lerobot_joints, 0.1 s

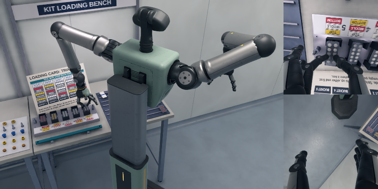R joints -28 128 32 129 -66 25 64, 411 -314 399, 0 0 -100, 0 100 0, 126, tips 0 -75 145, 23 74 147, 0 74 147, -23 74 147. L joints 37 110 -118 119 -8 -9 48, 76 527 83, 6 -4 -100, -83 56 -7, 10, tips 0 15 145, 23 -78 145, 0 -13 147, -23 -77 145. Torso joints 944. Base. Camera -956 -644 1312, 67 44 -60, 56 -83 1
{"right_j1.pos": -27.5, "right_j2.pos": 128.4, "right_j3.pos": 32.1, "right_j4.pos": 128.9, "right_j5.pos": -66.4, "right_j6.pos": 24.6, "right_j7.pos": 63.8, "right_grip.pos": 100, "right_thumb_x.pos": 0.0, "right_thumb_y.pos": -75.3, "right_thumb_z.pos": 145.1, "right_index_x.pos": 23.0, "right_index_y.pos": 73.6, "right_index_z.pos": 146.7, "right_middle_x.pos": 0.0, "right_middle_y.pos": 73.6, "right_middle_z.pos": 146.7, "right_ring_x.pos": -23.0, "right_ring_y.pos": 73.6, "right_ring_z.pos": 146.7, "left_j1.pos": 37.3, "left_j2.pos": 110.4, "left_j3.pos": -118.3, "left_j4.pos": 118.5, "left_j5.pos": -7.7, "left_j6.pos": -9.2, "left_j7.pos": 48.0, "left_grip.pos": 8, "left_thumb_x.pos": 0.0, "left_thumb_y.pos": 15.2, "left_thumb_z.pos": 145.0, "left_index_x.pos": 23.0, "left_index_y.pos": -78.2, "left_index_z.pos": 145.1, "left_middle_x.pos": 0.0, "left_middle_y.pos": -12.6, "left_middle_z.pos": 146.8, "left_ring_x.pos": -23.0, "left_ring_y.pos": -77.3, "left_ring_z.pos": 145.1, "t1.pos": 944.2, "forward.pos": 0.0, "left.pos": 0.0, "turn_left.pos": 0.0}

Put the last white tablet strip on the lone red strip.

{"right_j1.pos": -27.6, "right_j2.pos": 128.5, "right_j3.pos": 32.2, "right_j4.pos": 128.8, "right_j5.pos": -66.4, "right_j6.pos": 24.6, "right_j7.pos": 63.8, "right_grip.pos": 100, "right_thumb_x.pos": 0.0, "right_thumb_y.pos": -75.3, "right_thumb_z.pos": 145.1, "right_index_x.pos": 23.0, "right_index_y.pos": 73.6, "right_index_z.pos": 146.8, "right_middle_x.pos": 0.0, "right_middle_y.pos": 73.6, "right_middle_z.pos": 146.8, "right_ring_x.pos": -23.0, "right_ring_y.pos": 73.6, "right_ring_z.pos": 146.8, "left_j1.pos": 37.4, "left_j2.pos": 109.1, "left_j3.pos": -119.0, "left_j4.pos": 117.5, "left_j5.pos": -6.8, "left_j6.pos": -9.3, "left_j7.pos": 48.2, "left_grip.pos": 0, "left_thumb_x.pos": 0.0, "left_thumb_y.pos": 2.1, "left_thumb_z.pos": 139.2, "left_index_x.pos": 23.0, "left_index_y.pos": -77.9, "left_index_z.pos": 145.2, "left_middle_x.pos": 0.0, "left_middle_y.pos": 8.1, "left_middle_z.pos": 137.0, "left_ring_x.pos": -23.0, "left_ring_y.pos": -77.3, "left_ring_z.pos": 145.1, "t1.pos": 944.1, "forward.pos": 0.2, "left.pos": 0.0, "turn_left.pos": 0.0}
